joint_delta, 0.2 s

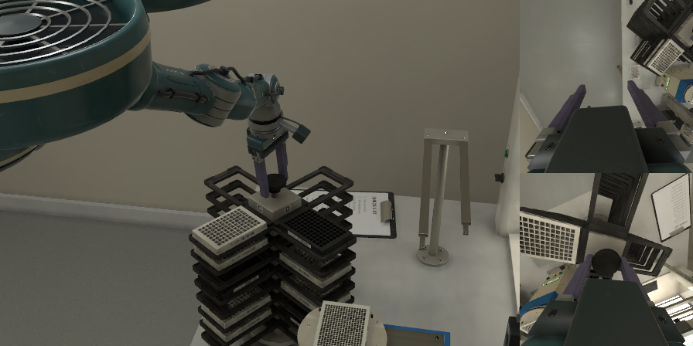R joints 53 29 -54 31 58 -63 -65, 440 -337 1174, 14 -4 -99, 88 -45 14, 51. L joints 71 1 -65 78 66 -109 69, 349 -11 1370, 0 0 -100, 0 -100 0, 80. Torso joints 984. Camera -724 -612 1955, 82 21 -53, 22 -97 -5

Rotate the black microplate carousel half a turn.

R499507482514506505282491
